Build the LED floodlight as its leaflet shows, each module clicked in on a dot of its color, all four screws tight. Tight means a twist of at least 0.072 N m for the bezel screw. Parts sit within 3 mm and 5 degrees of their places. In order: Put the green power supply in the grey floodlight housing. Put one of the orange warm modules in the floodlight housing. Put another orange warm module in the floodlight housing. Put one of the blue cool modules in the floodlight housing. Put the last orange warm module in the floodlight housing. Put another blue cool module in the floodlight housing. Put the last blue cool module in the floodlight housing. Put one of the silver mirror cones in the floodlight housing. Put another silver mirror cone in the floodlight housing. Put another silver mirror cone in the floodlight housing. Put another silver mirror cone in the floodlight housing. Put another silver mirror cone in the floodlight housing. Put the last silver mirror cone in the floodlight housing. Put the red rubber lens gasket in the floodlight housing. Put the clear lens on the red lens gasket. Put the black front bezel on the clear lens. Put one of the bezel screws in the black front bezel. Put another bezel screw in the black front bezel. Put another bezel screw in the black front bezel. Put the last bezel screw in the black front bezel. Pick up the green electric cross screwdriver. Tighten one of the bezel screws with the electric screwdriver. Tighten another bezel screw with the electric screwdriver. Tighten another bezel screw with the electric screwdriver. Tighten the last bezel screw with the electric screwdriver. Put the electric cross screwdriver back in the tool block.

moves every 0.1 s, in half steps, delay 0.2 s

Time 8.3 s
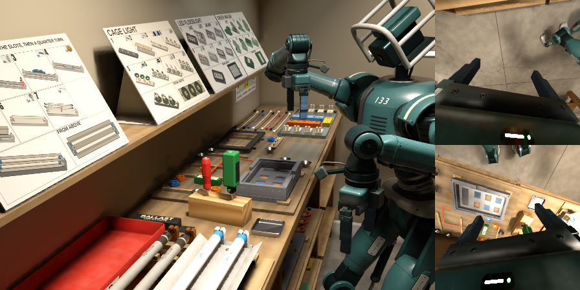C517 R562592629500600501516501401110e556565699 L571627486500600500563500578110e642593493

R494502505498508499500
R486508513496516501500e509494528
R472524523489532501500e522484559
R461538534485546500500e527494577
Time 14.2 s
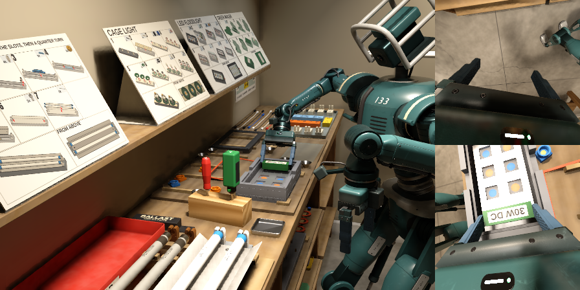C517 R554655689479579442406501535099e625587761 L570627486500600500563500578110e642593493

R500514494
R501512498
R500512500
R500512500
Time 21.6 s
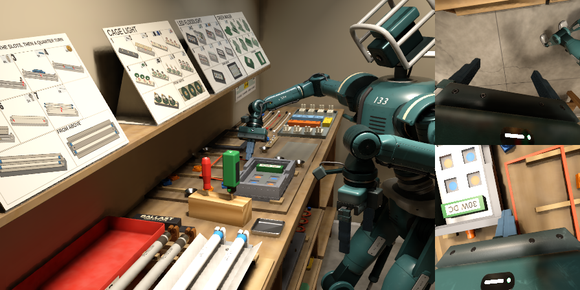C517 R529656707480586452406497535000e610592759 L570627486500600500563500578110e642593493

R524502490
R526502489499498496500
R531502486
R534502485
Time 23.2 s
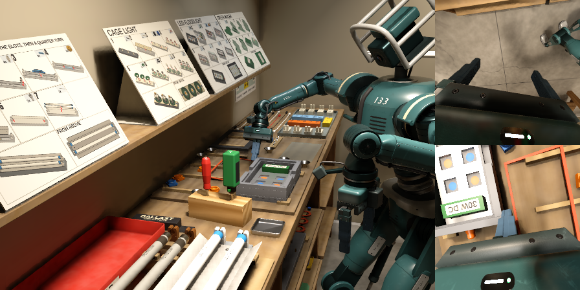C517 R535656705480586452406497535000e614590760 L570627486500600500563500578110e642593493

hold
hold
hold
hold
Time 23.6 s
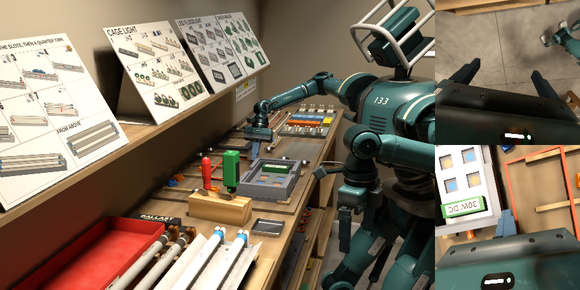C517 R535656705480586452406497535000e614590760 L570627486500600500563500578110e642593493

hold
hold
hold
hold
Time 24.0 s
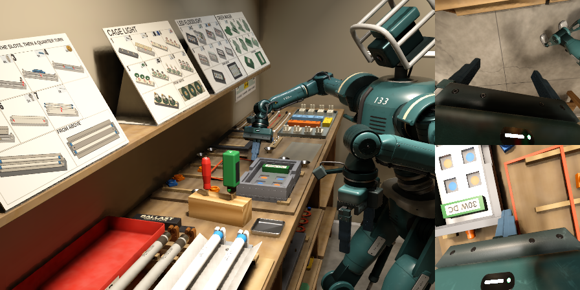C517 R535656705480586452406497535000e614590760 L570627486500600500563500578110e642593493

hold
hold
R519502491
R524502490
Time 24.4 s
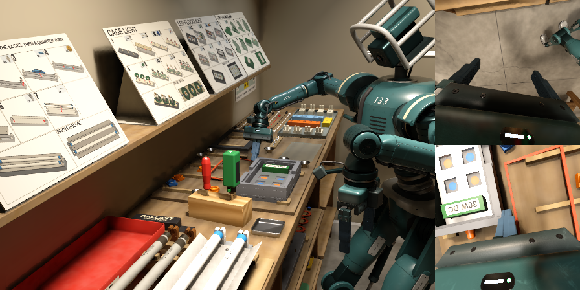C517 R535656705480586452406497535000e614590760 L570627486500600500563500578110e642593493

R526502489
R529502488
hold
hold
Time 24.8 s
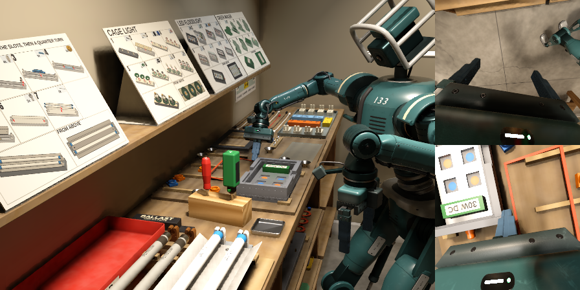C517 R535656705480586452406497535000e614590760 L570627486500600500563500578110e642593493

R510502495
R505502497
R498502499
R493500502
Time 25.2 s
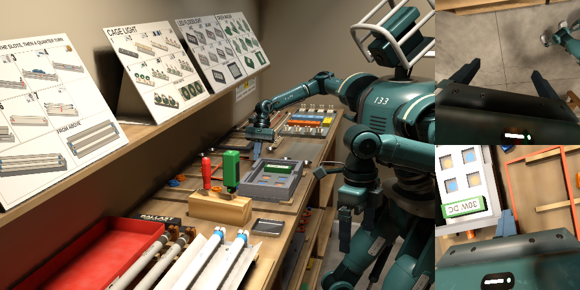C517 R536656705481586452406498535000e615590760 L570627486500600500563500578110e642593493

R489496503
R489490503
R493482502
R498476501
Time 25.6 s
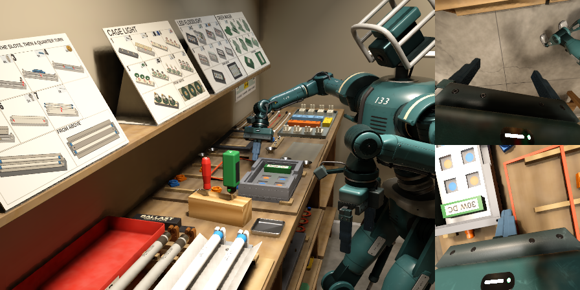C517 R535656705482586452406499534000e613591760 L570627486500600500563500577110e642593493

R500476500
R500480500
R500488500
R500496500
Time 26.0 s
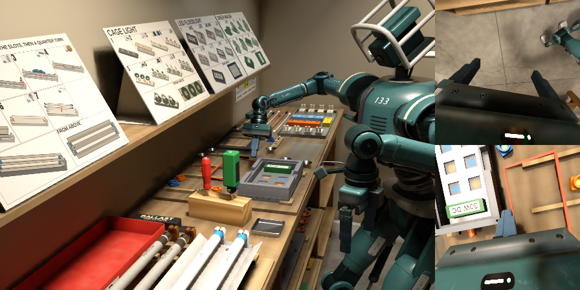C517 R534651705482586452406499534000e613590760 L570627486500600500563500578110e642593493

hold
hold
hold
R490494497501502504540
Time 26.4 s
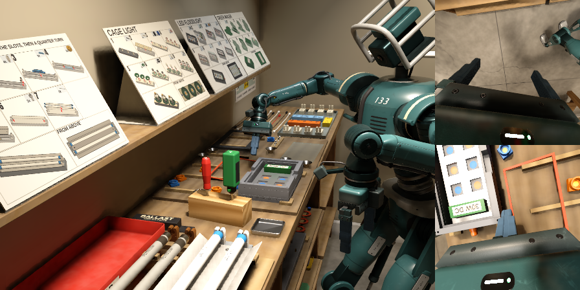C517 R534650705482586452406499534000e613590760 L570627486500600500563500578110e642593493

R476488495502502507540
R450498492505504512540
R423512492506506514540
R397518495504504514533
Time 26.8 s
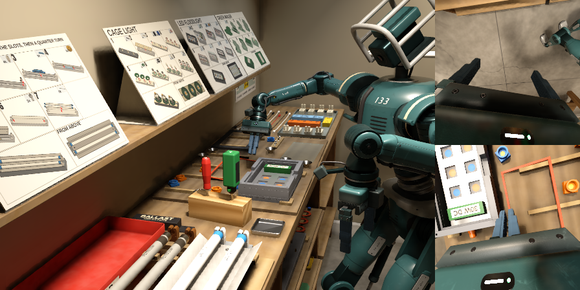C517 R532648705479586453406497535010e612590760 L570627486500600500563500578110e642593493

R385522500503504509500e413522468
R383524509501504502500
R386522520499506498500
R406520531495506490500
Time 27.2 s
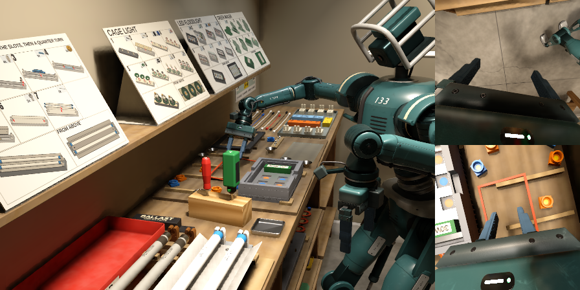C517 R511652703471585456408488538046e597595755 L570627486500600500563500578110e642593493

R427518537494504486500
R452514530496504486500
R472512517497502491500
R486508511
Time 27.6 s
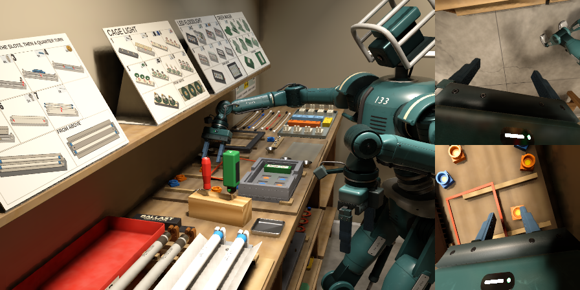C517 R490656709475585454409495541052e578600743 L570627486500600500563500578110e642593493

hold
hold
hold
hold
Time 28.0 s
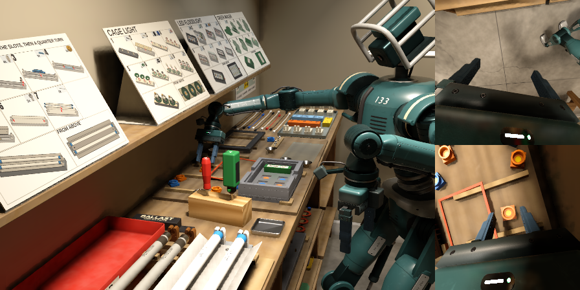C517 R486658711478586453409500541052e573601737 L570627486500600500563500578110e642593493

hold
hold
hold
R499500502
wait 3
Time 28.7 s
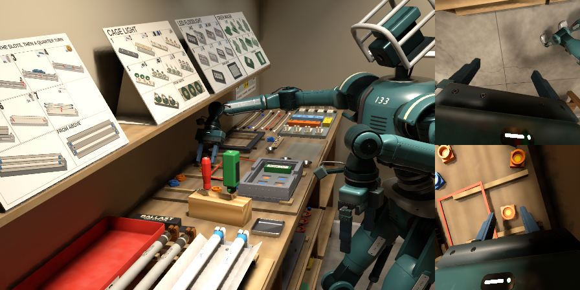C517 R486658712478586453409499542052e573601737 L570627486500600500563500578110e642593493

R501510498
R501522498501502498500
R499528498
R499526498500502500460
R498514499500502500460
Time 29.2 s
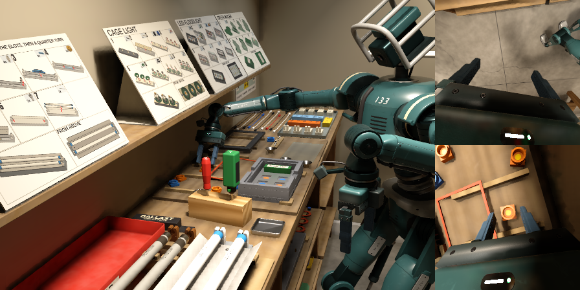C517 R486660711478586453409500542052e573602737 L570627486500600500563500578110e642593493

R500504500500500500460
R500500500500500500462
hold
hold
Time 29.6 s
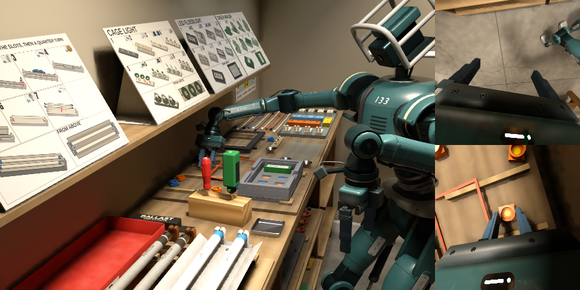C517 R486664711478586454410500543034e572604736 L570627486500600500563500578110e642593493

R500498500
R500484500
R505468497
R525460485502498507500
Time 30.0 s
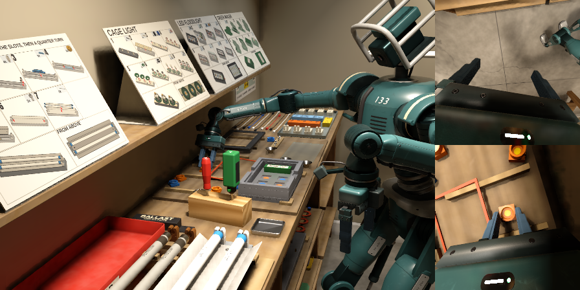C517 R486664711478586454410500543033e573604736 L570627486500600500563500578110e642593493

R548462470505496512500
R566470459506496516500
R577480450507496519500
R588484441504496514500
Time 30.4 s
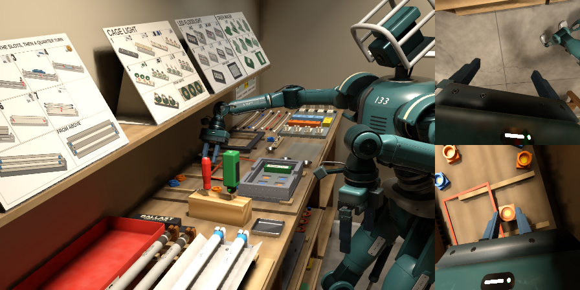C517 R491656708474586455409495542033e580600744 L570627486500600500563500578110e642593493

R601474434498494499500
R610468430494492486500
R612468431493492481500
R608474432493494481500
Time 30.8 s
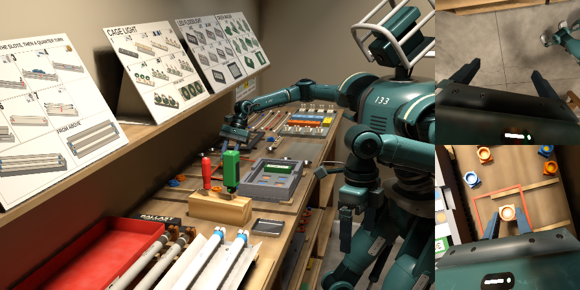C517 R511652696468584457409486539033e595596754 L570627486500600500563500578110e642593493

R603484434495494488500
R588502442498494493500
R560528459499496496500
R533546479
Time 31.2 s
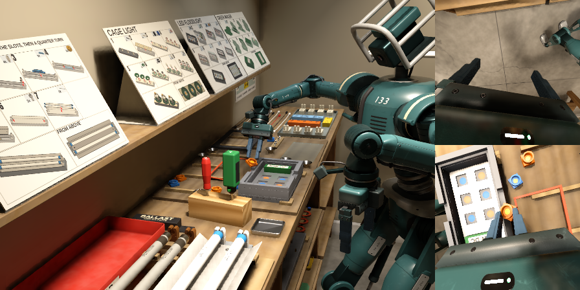C517 R534646682479586453407497536018e603593757 L570627486500600500563500578110e642593493

R482484511500500500500
hold
hold
R500502500500500500500
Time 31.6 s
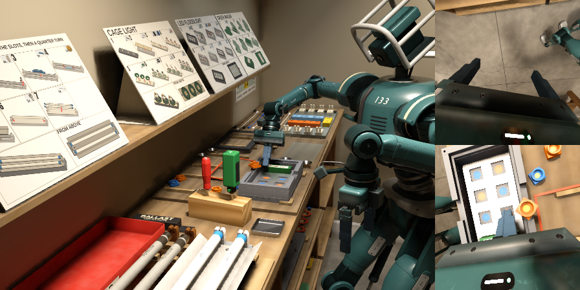C517 R541649678481586452406499535000e604593758 L570627486500600500563500578110e642593493

hold
R498492499500500500540
R496478499500500500540
R494476500505510497540
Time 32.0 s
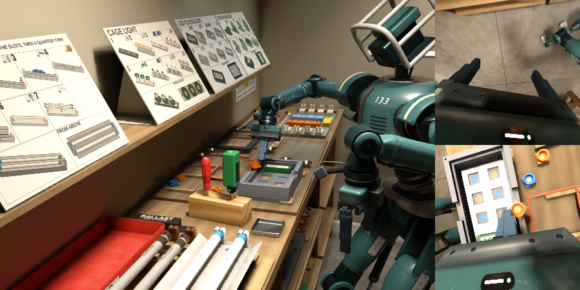C517 R539647679481586452406498535000e604593757 L570627486500600500563500578110e642593493

R491486503512526487540
R488494505519538478500
R484498506524548476500
R482500505529554473500
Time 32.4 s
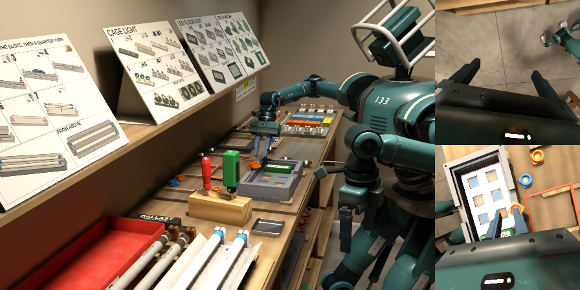C517 R538643679480589458410500543030e601593757 L571627486500600500563500578110e642593493

R482502505529556473500
R484502504526552474500e431498457
R488500505523544478500e443492460
R491502503518534482500
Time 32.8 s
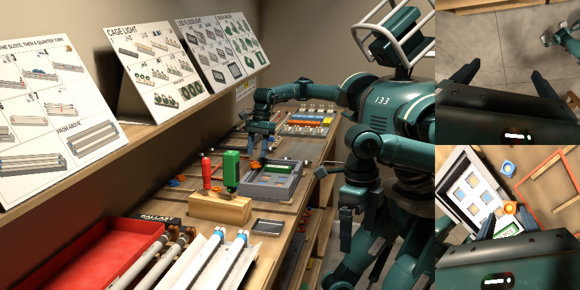C517 R534643680488598484433504575052e587595749 L570627486500600500563500578110e642593493

R493508502510522488500
R498510501506510495500
hold
R501502498500500500500
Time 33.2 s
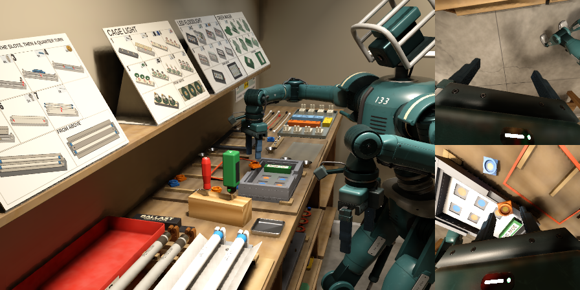C517 R532643681499600499456501590052e577594742 L570627486500600500563500578110e642593493

hold
R500500500
hold
hold
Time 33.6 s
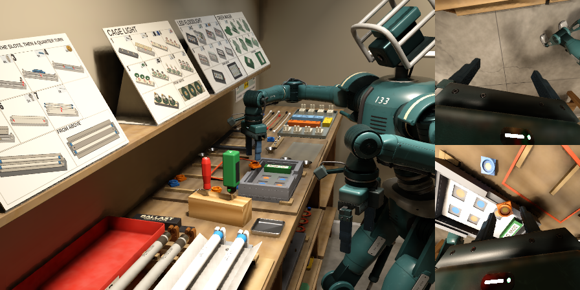C517 R532644681499600500457500590052e577594742 L570627486500600500563500578110e642593493

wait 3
R499500498
hold
R498500499
hold
hold
R506512495
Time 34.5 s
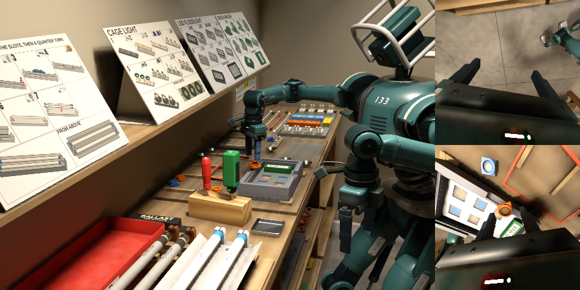C517 R532644681499600500457500590052e577594742 L570627486500600500563500578110e642593493

R511526493501498498500
R507532496
R502530499500500500460
R500520500500500500460
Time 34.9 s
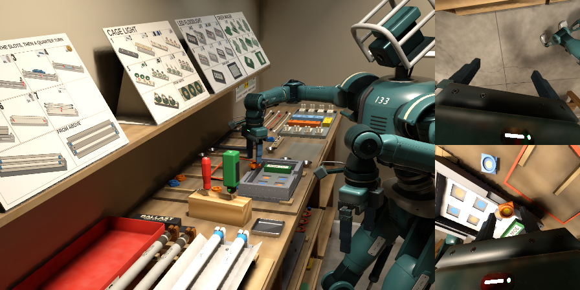C517 R533648680500600500456500590052e577595742 L570627486500600500563500578110e642593493

R500506500500500500460
R500500500500500500461
hold
R500500500
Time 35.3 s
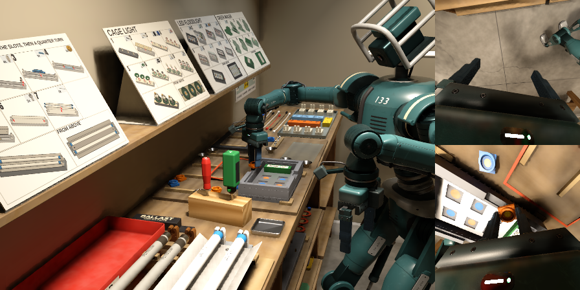C517 R533651680500600500456500590033e577597742 L570627486500600500563500578110e642593493

R501500498
R504494493500494500500
R511492484500486500500
R524496468500470500500
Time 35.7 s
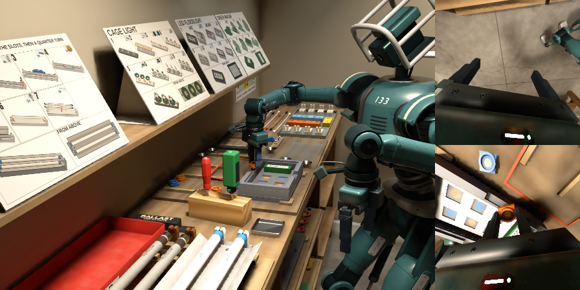C517 R533651680500600500456500590033e577597742 L570627486500600500563500578110e642593493

R537504453500454500500
R547510439500442500500
R553512432500434500500
R550512436500438500500
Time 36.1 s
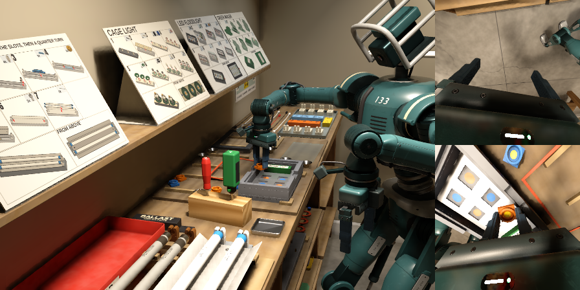C517 R540651671500600500433500574033e575597739 L570627486500600500563500578110e642593493

R544512444500448500500e472504467
R530514463498464499500
R514516481498480499500
R506512493
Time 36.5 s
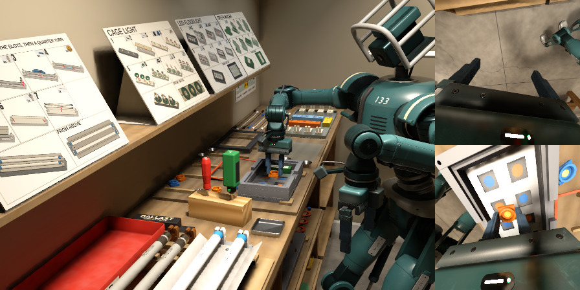C517 R550653658499600500408499539033e569599733 L570627486500600500563500578110e642593493

hold
hold
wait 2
R502506499
R507514498
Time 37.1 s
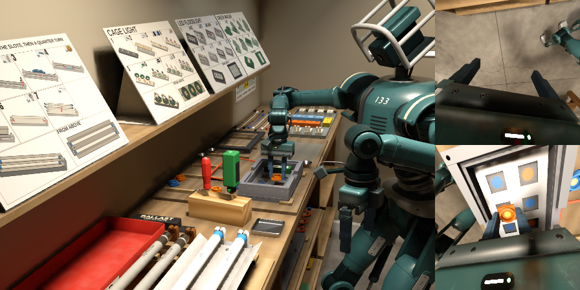C517 R551655657500600500406500534033e568600731 L570627486500600500563500578110e642593493

R509518497500498500500
R509516497
R505516497
R502514501
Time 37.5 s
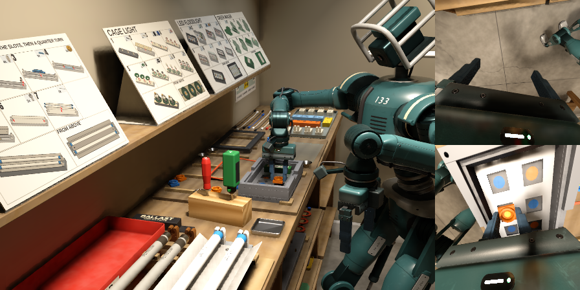C517 R553658657500600500406500534033e568601731 L570627486500600500563500578110e642593493

R500512500
R500512500
hold
hold
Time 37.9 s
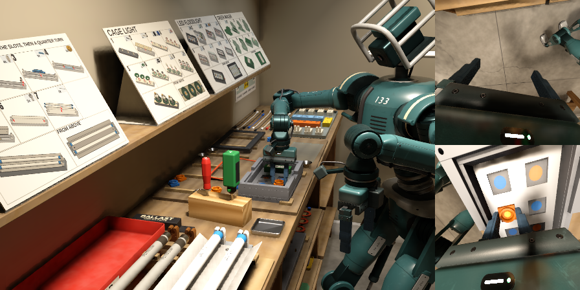C517 R553661657499600500406500534033e568602731 L570627486500600500563500578110e642593493

R500500500
hold
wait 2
R500500500500500500514
R500500500500500500510
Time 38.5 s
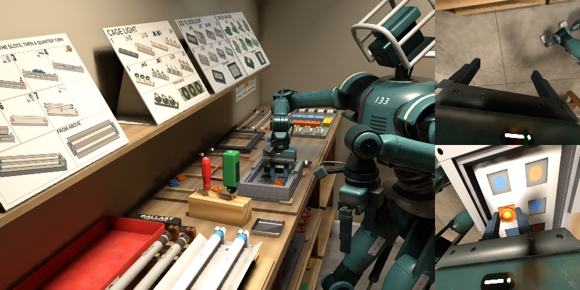C517 R553661657499600500406500534033e568603731 L570627486500600500563500578110e642593493

hold
hold
R500498500
R500492500
R500484500
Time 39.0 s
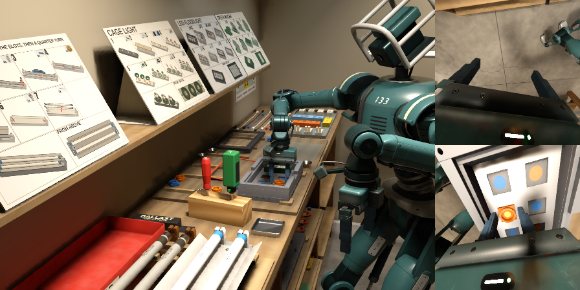C517 R553661656499600500406500534043e568603731 L570627486500600500563500578110e642593493

R500474500
R492466500498500501500
R469458499491498502500
R437458500484496504500
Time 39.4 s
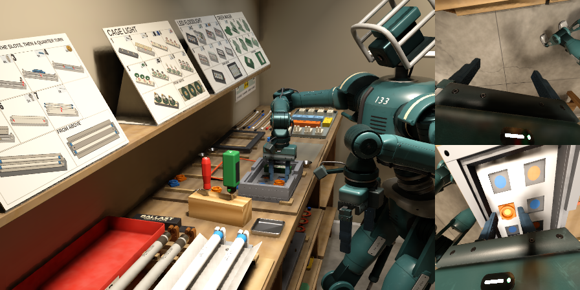C517 R553657657499600500406500534043e568601731 L570627486500600500563500578110e642593493

R406462501477496508500
R385470502470494510509
R376478503466494511500
R376492503466494511500
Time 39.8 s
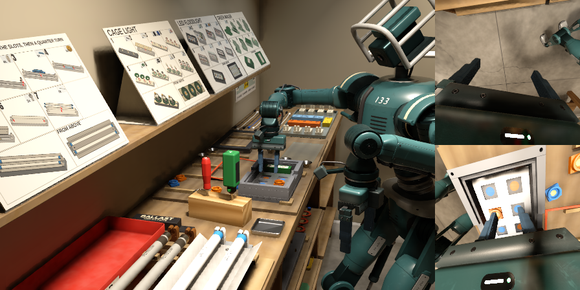C517 R540649656496599488405500532043e569598733 L570627486500600500563500578110e642593493

R378516504467494511500
R389538503472496510500
R406550501478496510500
R431550501483496508500
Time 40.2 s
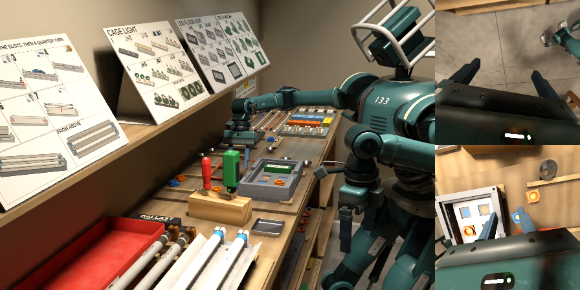C517 R514647656491593463404501527048e569601733 L570627486500600500563500578110e642593493

R456542500488498505500
R477530500494500505500
R492516498
hold
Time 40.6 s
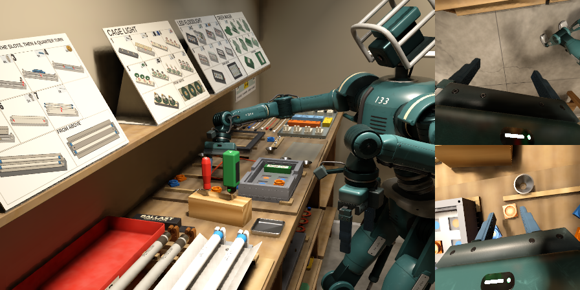C517 R498657657488586451403500524052e566608727 L570627486500600500563500578110e642593493

hold
hold
hold
R503510497499500498500
R506520493
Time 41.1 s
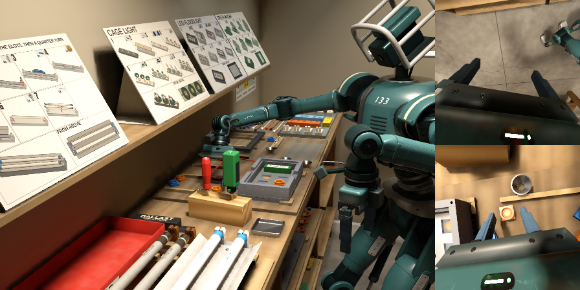C517 R497659656487586450403499525052e566609726 L570627486500600500563500578110e642593493

R504526495
R502526499500498500460
R500516500500498500460
R500504500500500500460
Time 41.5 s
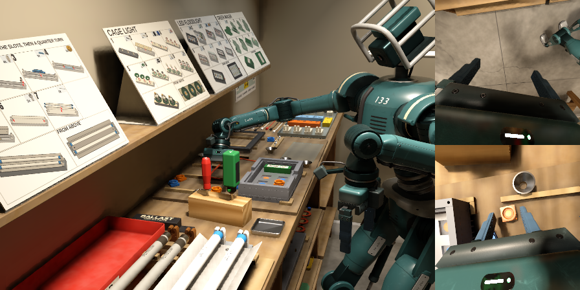C517 R497662656488586450403501525052e566611726 L570627486500600500563500578110e642593493

R500500500500500500460
R500500500500500500466
hold
R501498498
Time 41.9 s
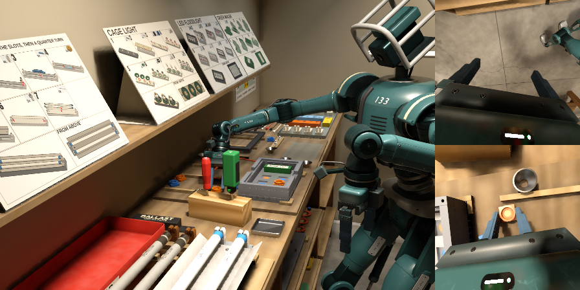C517 R497664656488586450403500524033e566611726 L570627486500600500563500578110e642593493

R502484501e500486506
R506468502
R524454511500502500500
R550446523500504500500
R573442534500504500500
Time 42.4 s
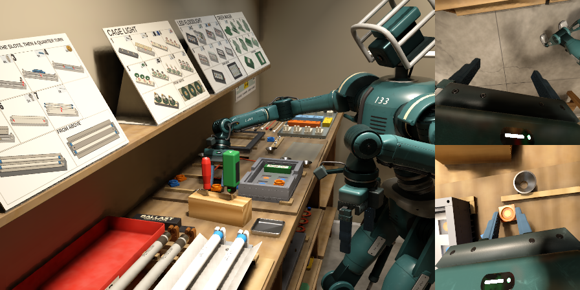C517 R498661656488585450403500524033e566609727 L570627486500600500563500578110e642593493

R594444540500506500500
R606452544500506500500
R607462546500506500500
R605470546499506498500
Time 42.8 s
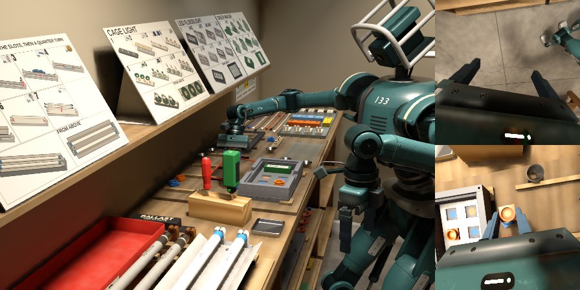C517 R513649663485586450404499528033e577603741 L570627486500600500563500578110e642593493

R598480541499506498500
R580504534501504498500
R556528523500504500500
R530548513
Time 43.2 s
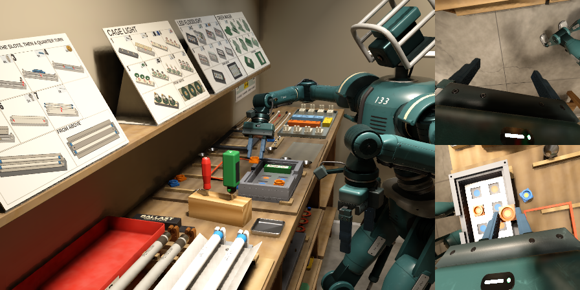C517 R535642673482585451406499533033e597596755 L570627486500600500563500578110e642593493

R511556505
R501552502
R500538500
R500520500
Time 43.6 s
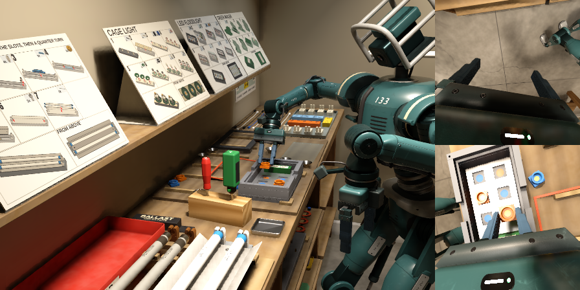C517 R543651676482585451406499534033e604594758 L570627486500600500563500578110e642593493

hold
hold
hold
hold
